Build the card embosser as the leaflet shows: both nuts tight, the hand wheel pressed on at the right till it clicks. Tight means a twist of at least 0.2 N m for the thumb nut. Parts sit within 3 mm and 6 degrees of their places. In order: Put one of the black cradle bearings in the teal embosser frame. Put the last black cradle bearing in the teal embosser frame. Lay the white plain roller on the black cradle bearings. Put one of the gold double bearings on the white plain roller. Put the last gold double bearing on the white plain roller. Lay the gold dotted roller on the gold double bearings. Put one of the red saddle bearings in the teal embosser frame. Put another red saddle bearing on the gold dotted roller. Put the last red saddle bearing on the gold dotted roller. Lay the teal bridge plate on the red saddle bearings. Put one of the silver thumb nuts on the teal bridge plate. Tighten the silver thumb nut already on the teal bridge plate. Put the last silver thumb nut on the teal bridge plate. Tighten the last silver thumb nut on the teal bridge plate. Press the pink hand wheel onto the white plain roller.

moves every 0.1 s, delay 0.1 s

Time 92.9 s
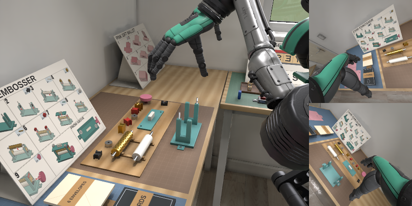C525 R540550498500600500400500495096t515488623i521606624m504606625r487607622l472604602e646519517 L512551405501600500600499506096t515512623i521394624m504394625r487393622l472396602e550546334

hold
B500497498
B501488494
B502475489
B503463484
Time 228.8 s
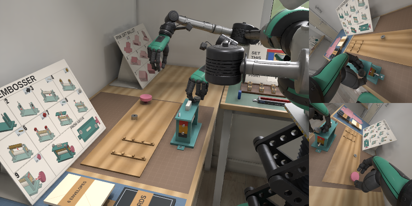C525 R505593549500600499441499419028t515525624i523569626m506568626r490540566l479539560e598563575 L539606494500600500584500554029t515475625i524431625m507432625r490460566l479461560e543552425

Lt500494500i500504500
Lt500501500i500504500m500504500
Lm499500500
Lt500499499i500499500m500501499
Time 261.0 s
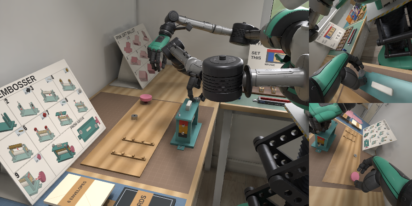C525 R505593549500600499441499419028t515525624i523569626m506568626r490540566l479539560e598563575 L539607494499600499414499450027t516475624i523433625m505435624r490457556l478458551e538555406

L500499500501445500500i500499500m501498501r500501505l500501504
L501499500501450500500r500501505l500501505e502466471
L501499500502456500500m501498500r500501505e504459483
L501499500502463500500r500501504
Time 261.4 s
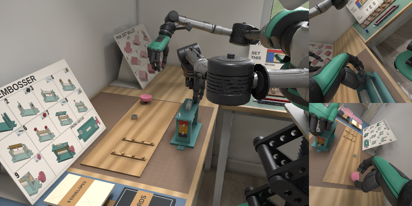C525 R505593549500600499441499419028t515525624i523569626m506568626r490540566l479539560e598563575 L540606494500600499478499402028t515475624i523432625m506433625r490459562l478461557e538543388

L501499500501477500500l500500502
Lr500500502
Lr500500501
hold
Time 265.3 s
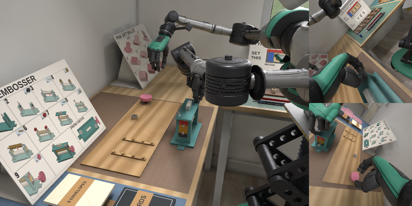C525 R505593549500600499441499419028t515525624i523569626m506568626r490540566l479539560e598563575 L539606494500600500446500416015t521469624i523437625m505440625r489457556l478458551e538551393

L502500500500506500500
L501500500500514500500t490467485
L501500500500516500500
hold
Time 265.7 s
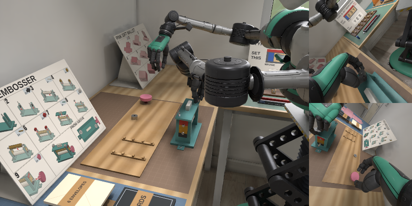C525 R505593549500600499441499419028t515525624i523569626m506568626r490540566l479539560e598563575 L539606494501600500435500424016t518469624i523438625m505439625r489457556l478458551e538553396

Lt490467484i498518493
hold
hold
L501500501499517501500e500499517
L501500501500531501500
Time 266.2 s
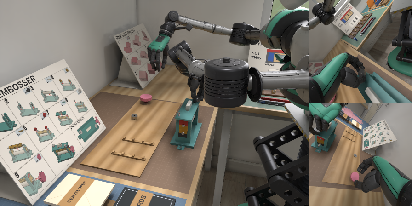C525 R505593549500600499441499419028t515525624i523569626m506568626r490540566l479539560e598563575 L540606494501600500434500425016t515470624i524438625m505439625r489457556l478458551e538553397

L501499501500527500500
hold
hold
hold
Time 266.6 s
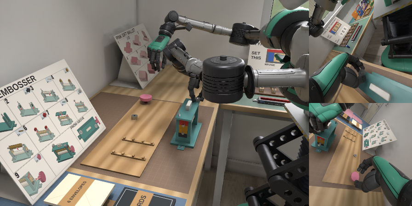C525 R505593549500600499441499419028t515525624i523569626m506568626r490540566l479539560e598563575 L539606494500600500415500447016t515470624i524438625m505439625r489457556l478458551e538554404

hold
L501500501500514500500
L501500501500525500500
L501499501500521500500e503498522
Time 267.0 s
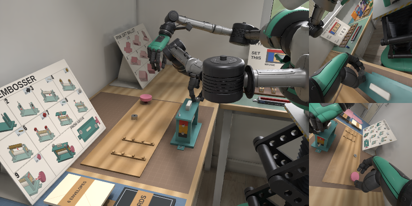C525 R505593549500600499441499419028t515525624i523569626m506568626r490540566l479539560e598563575 L539606494500600500410500457016t515470624i524439625m505438625r489457556l478458551e539555409

Lt499468486
L499499497t518478492i496518494m500512495
Lt515488496i497515494
Lt515488496i497515494
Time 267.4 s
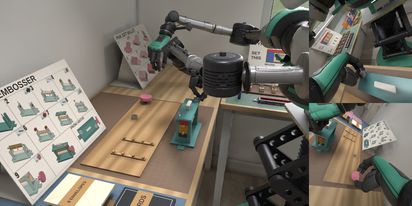C525 R506593550500600499441499419028t515525624i523569626m506568626r490540566l479539560e598563575 L541606494500600500405500469000t502448615i523444624m506443623r489457556l478458551e539554412

L495499498t514487495i498516494m499515493
L496496497i497517493
L496493496t513486494m498516492
L495490497i496517493m496517492
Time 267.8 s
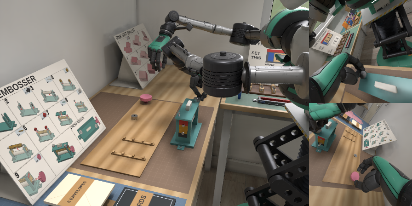C525 R505593550500600499441499419028t515525624i523569626m506568626r490540566l479539560e598563575 L541606495500600500405500469000t505446616i524444625m509442625r489457556l478458551e539554412

L494490498t511486493
L496491499
L499493499t511486493
Lt511485493m496519491
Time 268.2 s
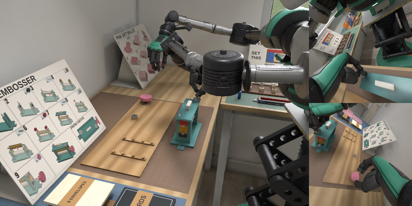C525 R505593549500600499441499419028t515525624i523569626m506568626r490540566l479539560e598563575 L540602494500600500405500469000t507447617i520460618m509442625r489457556l478458551e539552411

Lt508510507i504489507m497507500r501502510l501503508
Lt508510507
hold
L500500500500497500500t504504502i501496501m500505497r500500502
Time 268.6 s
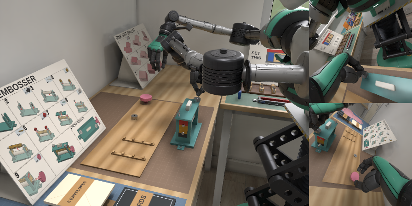C525 R505593549500600499441499419028t515525624i523569626m506568626r490540566l479539560e598563575 L540601494500600500405500469000t511452622i523452624m506444628r490460565l479461558e539552411

L500500500500482500500t503508502i501493501m500500497
L500499500500465500500t503518502i501484502m500491498e496495466
L499499499500455500500t503524502i502480501m500486498
L500499499500453500500t501519501i500483500m500486500
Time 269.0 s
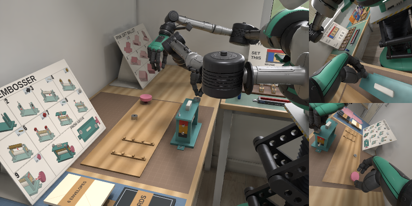C525 R505593549500600499441499419028t515525624i523569626m506568626r490540566l479539560e598563575 L540601494500600499415500448000t514459624i524445625m506443626r490459566l479461559e538552405

L500500500500453500500e501481463
L501499501501453500500i499496500
L500499500501455500500
L501499500501458500500
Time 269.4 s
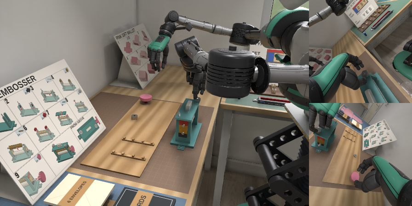C525 R505593549500600499441499419028t515525624i523569626m506568626r490540566l479539560e598563575 L540601494500600499471499404033t515477625i524429626m506429626r490460566l479461559e539541388

L501498500501470500500e506467496
L501499500
L500502500
L500507500
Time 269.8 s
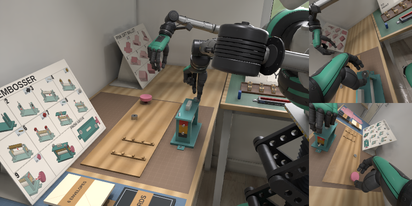C525 R505593549500600499441499419028t515525624i523569626m506568626r490540566l479539560e598563575 L540601494501600500505500400034t515478625i524429626m506429626r490460566l479461559e540533388

L500509500
L501509500500499500500
L501508500
L500507500
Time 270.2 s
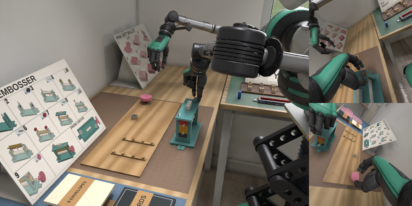C525 R505593549500600499441499419028t515525624i523569626m506568626r490540566l479539560e598563575 L540604494501600500505500400034t515478625i524429626m506429626r490460566l479461559e540534388

hold
hold
L500500500
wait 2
Lt500494500i500505500m500505500
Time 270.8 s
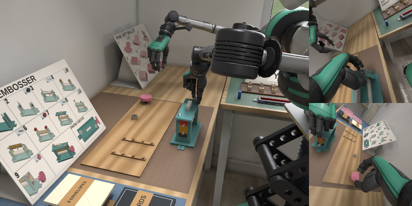C525 R505593549500600499441499419028t515525624i523569626m506568626r490540566l479539560e598563575 L540606494501600500506500400034t515478625i524429626m506429626r490460566l479461559e540535388

Lt500493500i500506500m500506500
Lt500493500i500506500
Lt500494500i500506500m500506500
Lt500500499i500506500m500506500
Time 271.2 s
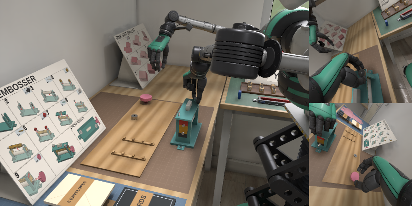C525 R505593549500600499441499419028t515525624i523569626m506568626r490540566l479539560e598563575 L540606494501600500506500400022t515472625i524435626m506435626r490460566l479461559e539535388

Li500506500m500503500
Lt500494498i500502499m500503498
Lt502479494i498507497m500508496r500500499l500500499
Lt504467488i497513494m499513493r500500497l500500497
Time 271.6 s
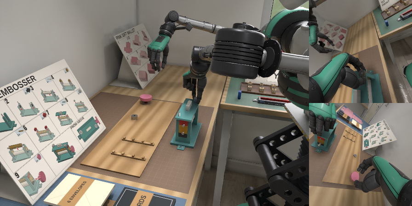C525 R505593549500600499441499419028t515525624i523569626m506568626r490540566l479539560e598563575 L540606494501600500506500400019t515472624i524438625m506437625r490459565l479461559e539535388

Lt504462484i497517493m499516492
Lr500500497
Lt504465485r500500497l500500498
Ll500499498
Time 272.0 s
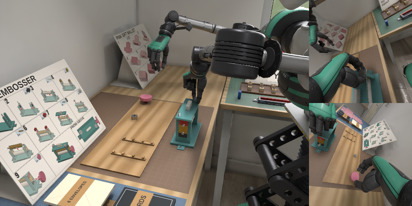C525 R505593549500600499441499419028t515525624i523569626m506568626r490540566l479539560e598563575 L540606494501600500506500400017t515470624i524438625m506437625r490460562l479461556e540535388

Lr500500497l501499498
L500499501500503500500t503465484r500500497l500499498
L500499500500510501500
L500500500500517500500r499499497l500500498
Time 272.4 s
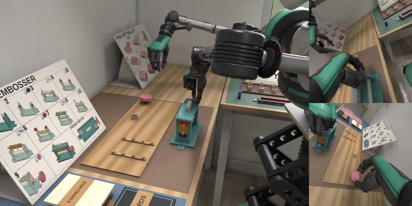C525 R505593549500600499441499419028t515525624i523569626m506568626r490540566l479539560e598563575 L540606494501600500503500400017t516470624i524438625m506438625r491460559l479460553e539536388

L500500501500522500500
L500499501500524500500t501466485l500499498e497520505
L500499501500524500500
L501499501500521500500t497466485r500498499
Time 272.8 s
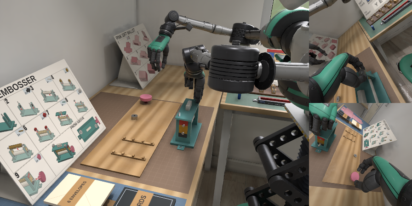C525 R505593549500600499441499419028t515525624i523569626m506568626r490540566l479539560e598563575 L540606494500600499474499403015t520469624i524439625m506438625r490459557l479459551e538543389

L501499500501513500500
hold
Lt493467485m500514494
hold
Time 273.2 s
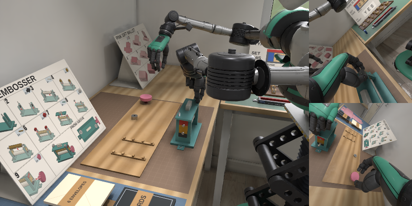C525 R505593549500600499441499419028t515525624i523569626m506568626r490540566l479539560e598563575 L540606494500600500460500408015t522468624i524438625m506439625r490457556l478459551e538547390

Lt491467485
hold
Lt496478492i498511496m500510496
Lt498495498i500503499m500502499
L500498500t500501500i500499500m500499500
Lt500501500i500499500
Lt499501500i500498500m500498500
L500497499t499501500i500498500m500498500
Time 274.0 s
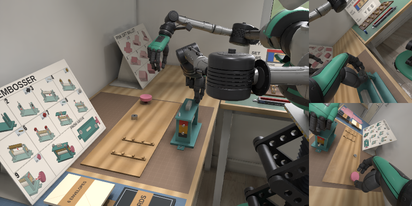C525 R505593549500600499441499419028t515525624i523569626m506568626r490540566l479539560e598563575 L540606494500600500460500408019t523471624i524437625m505437625r490457556l478459551e538547391

Lt497506500i500493500m500493500r500501502l500501501
L500498500t495509500i500492500m501490500r500503503l500502505
L500494500499500500500t495507500m501493500r500502506l500501504
L496480501499498500500t496503500r500501504l500501503
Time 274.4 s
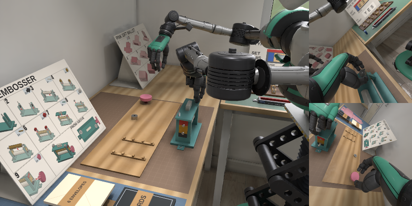C525 R505593549500600499441499419028t515525624i523569626m506568626r490540566l479539560e598563575 L540605494500600500460500409030t520476625i524431625m506431625r490458558l478460552e538547390

L487470502500492500500t497500500l500500502e501483501
L468478506500480500500r500500502e502480500
L452492509500470500500r500500502l501500502e501483506
L444503512500465500500r500500502e501487510
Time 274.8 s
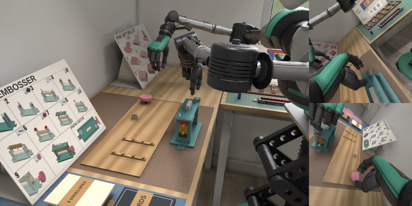C525 R505593549500600499441499419028t515525624i523569626m506568626r490540566l479539560e598563575 L534597495500600500471500404036t516479624i524428625m506427625r490459562l478460556e538541391

L444508513500464500500r500500502l501500502e501489515
L446515512500465500500r500500502l500500502e501490521
L449521511500466501500r500500502e501494525
L449525512500467501500e502498531
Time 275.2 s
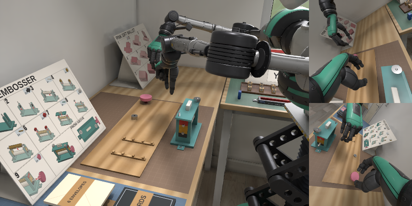C525 R505593549500600499441499419028t515525624i523569626m506568626r490540566l479539560e598563575 L509601501502600499525499403036t515479624i524428625m506427625r490459565l479461559e539537400

L449527512501467502500l500500501
L450527512500467502500
L453527511500469502500e504525539
L460529509500475501500e506535535
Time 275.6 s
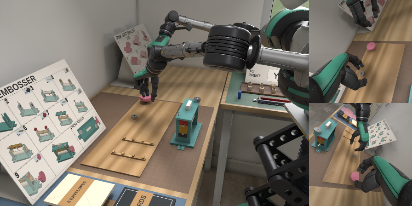C525 R505593549500600499441499419028t515525624i523569626m506568626r490540566l479539560e598563575 L489611506501600499565499424036t515479624i524428625m506427625r490459566l478461560e540542415

L471531505500481501500e507537527
L485519502
L496508501500496502500
hold
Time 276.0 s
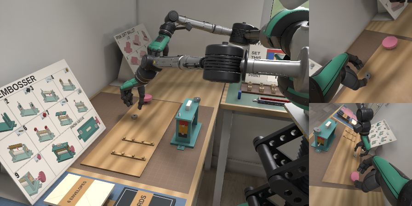C525 R505593549500600499441499419028t515525624i523569626m506568626r490540566l479539560e598563575 L479620508502600500580499439036t515479624i524428625m506427625r490459566l478461560e542551422

hold
L500513499500501500500e500514500
L500525499e502526501
L500530498500501499500e504529501
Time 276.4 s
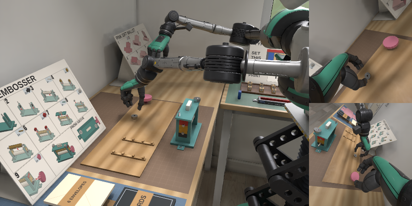C525 R505593549500600499441499419028t515525624i523569626m506568626r490540566l479539560e598563575 L479623507500600500580500439036t515479624i524428625m506427625r490459566l478461560e542556422

L499522499e504521502
L500513499e502512501
Le501505500
hold
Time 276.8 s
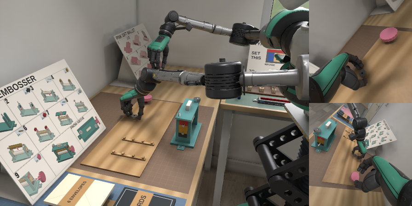C525 R505593549500600499441499419028t515525624i523569626m506568626r490540566l479539560e598563575 L479631507501600500579499439036t515479624i524428625m506427625r490459566l478461560e543562423

hold
hold
Lt500495500i500505500m500505500
hold
Lt500495500i500505500m500505500
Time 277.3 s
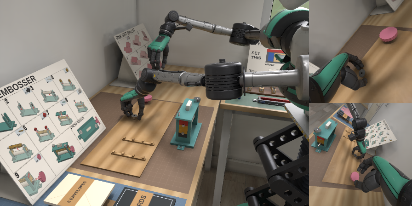C525 R505593549500600499441499419028t515525624i523569626m506568626r490540566l479539560e598563575 L479631507501600500579499439035t515478625i524428625m506428625r490459566l478461560e543562423

Lt500495500i500505500m500505500
Lt500496500i500505500m500505500
Lt500495500i500505500m500505500
Lt499500500i500505500m500502500
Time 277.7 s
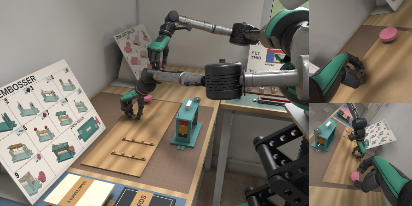C525 R505593549500600499441499419028t515525624i523569626m506568626r490540566l479539560e598563575 L479631507501600500579499439022t515472625i524435625m506435625r490459566l478461560e543562423

Lt500496499i499502499m500502499
Lt501487496i499505498m500506497r500500498l501500498
Lt502478493i498508497m499509496r500500497
Lt502478492i498509497m499509496l501500497
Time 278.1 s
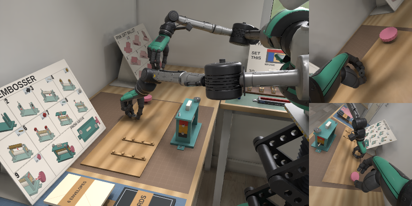C525 R505593549500600499441499419028t515525624i523569626m506568626r490540566l479539560e598563575 L479631507501600500579499439020t515471625i524437625m506437625r490459565l479461559e543562423

Lt502479493i498510497m499510496r500500497
Lr500500497l500500498
Li499511497l500500498
L500498500r500500497l500500498
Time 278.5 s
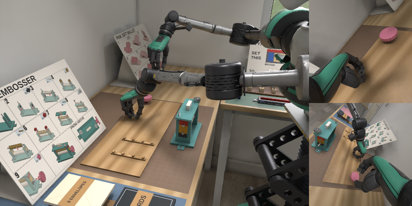C525 R505593549500600499441499419028t515525624i523569626m506568626r490540566l479539560e598563575 L479631507501600500579499439017t516469624i524437625m505437625r490460561l479461556e543562423

L500495500
L501486500t501480493r500499497l500499498
L502474499
L505463495500497500500
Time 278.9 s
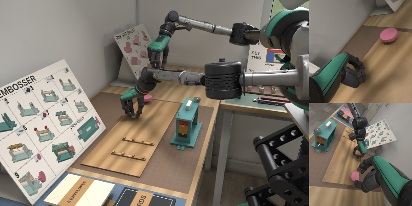C525 R505593549500600499441499419028t515525624i523569626m506568626r490540566l479539560e598563575 L479628507501600500579499439017t516469624i525437625m505437625r490459558l479460554e542559421

L511457487500492500500r500499498l500499498
L520458477500485500500
L530465468500478500500
L537472461500473499500r499499499l500499499
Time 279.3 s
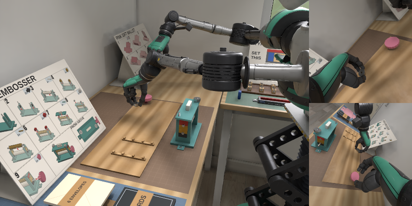C525 R505593549500600499441499419028t515525624i523569626m506568626r490540566l479539560e598563575 L484612501500600501587500451017t515469624i525437625m505437625r490458556l478459551e538548408

L540475458499471499500
L540476458499471499500
L540476460499471499500
L540480460499470499500e503483484
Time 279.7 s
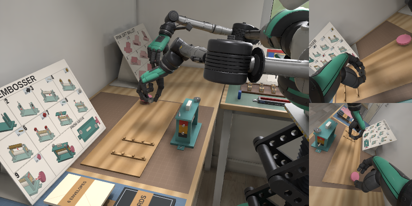C525 R505593549500600499441499419028t515525624i523569626m506568626r490540566l479539560e598563575 L498603487500600501599500483017t515469624i525437625m505437625r490457556l478458551e538541398

L542487458499470499500e503487486
L540496460499472499500e503491488
L534504464499475498500
L523506475498482499500t501481494i497511496r500499500
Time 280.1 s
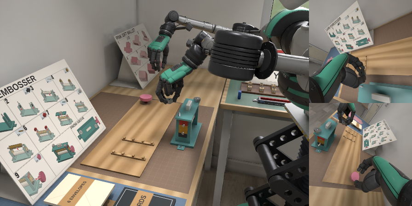C525 R505593549500600499441499419028t515525624i523569626m506568626r490540566l479539560e598562575 L515598469499600502596500527017t515469624i525437625m505437625r490457556l478458551e539536389

L512506487
hold
hold
hold
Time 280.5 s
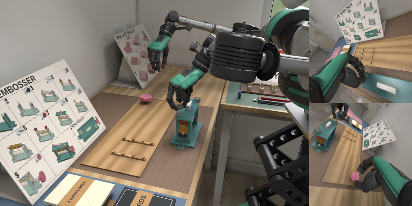C525 R505593549500600499441499419028t515525624i523569626m506568626r490540566l479539560e598562575 L519599464500600500592500538017t515470624i523438625m505437625r490457556l478458551e539537389

hold
hold
L501501501
L502502502501500501500
L501502502
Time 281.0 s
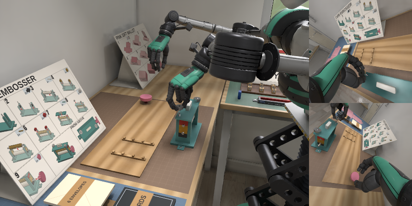C525 R505593549500600499441499419028t515525624i523569626m506568626r490540566l479539560e598562575 L520600464500600500593500538017t515470624i523438625m505437625r490457556l478458551e539537389

L501502501
L500504500500500501500
L500506500
L500506499
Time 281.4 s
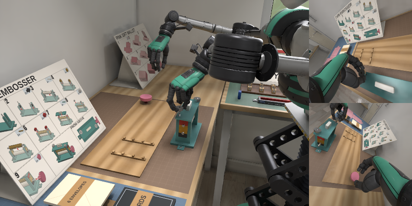C525 R505593549500600499441499419028t515525624i523569626m506568626r490540566l479539560e598562575 L520602464498600501592501538017t515470624i523438625m505437625r490457556l478458551e539538390

L500506499
hold
hold
hold
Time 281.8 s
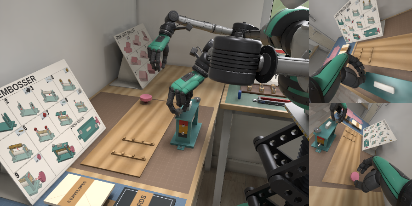C525 R505593549500600499441499419028t515525624i523569626m506568626r490540566l479539560e598562575 L520603464498600501592501538017t515470624i523438625m505437625r490457556l478458551e539539389

L500502500500501499500
L500504500499504498500
L500505499499509498500
L500504499499516499500
L500502499500531499500e506494472
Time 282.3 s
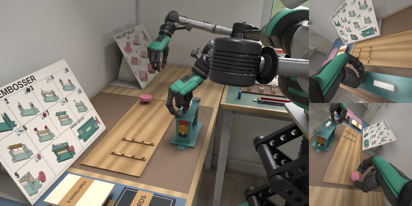C525 R505593549500600499441499419028t515525624i523569626m506568626r490540566l479539560e598562575 L520605464501600500595499530017t515470624i523438625m505437625r490457556l478458551e539539388

L500501500500546499500
L501500499500554500500
L501500499501556500500e517501452
L500501499501555500500
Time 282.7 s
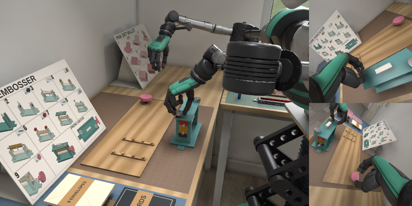C525 R505593549500600499441499419028t515525624i523569626m506568626r490540566l479539560e598563575 L520605464501600498591499460017t515470624i523438625m505438625r490457556l478458551e544538370

L500501500501554500500e515499470
L500501500500550500500e511494481
L500500500501545500500t500479493m501508497
L500500500501542499500
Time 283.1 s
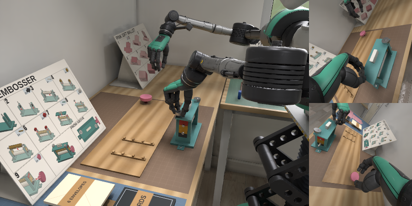C525 R505593549500600499441499419028t515525624i523569626m506568626r490540566l479539560e598562575 L520605464499600498544498410017t515470624i523438625m505438625r490457556l478458551e548537362

L500501500501541499500
L500501501501541500500e494534504
L500501501500545500500
L500501500500550499500
